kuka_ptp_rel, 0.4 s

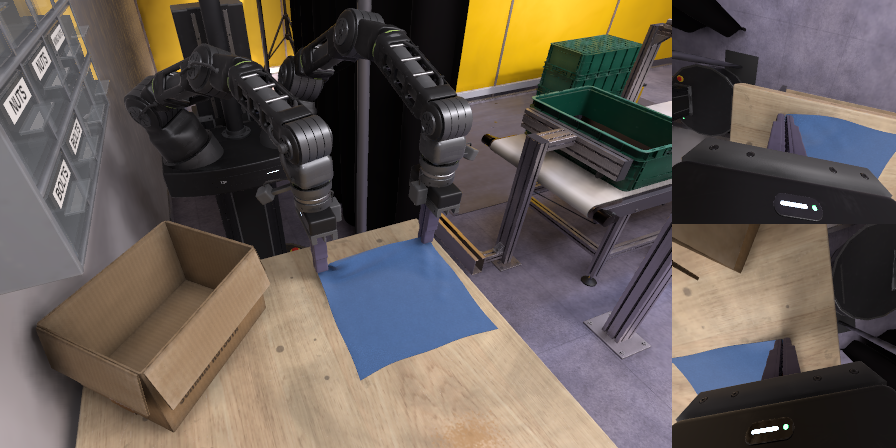R joints -43 74 -51 45 30 79 104, 618 42 36, 3 2 -100, -100 2 -3, 2. L joints 2 49 -6 57 -16 76 -93, 621 273 37, -5 0 -100, 100 -2 -5, 2. Torso joints 545. Camera 1176 -117 592, -74 26 -62, 35 94 -3

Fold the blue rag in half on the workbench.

R: PTP_REL {A1 -9.63, A2 -6.11, A3 -2.17, A4 17.82, A5 0.55, A6 -2.62, A7 -2.50}
R: GRIP(3.5)
L: PTP_REL {A1 -1.00, A2 -6.83, A3 -0.86, A4 12.31, A5 -0.56, A6 1.12, A7 1.45}
L: GRIP(0.3)
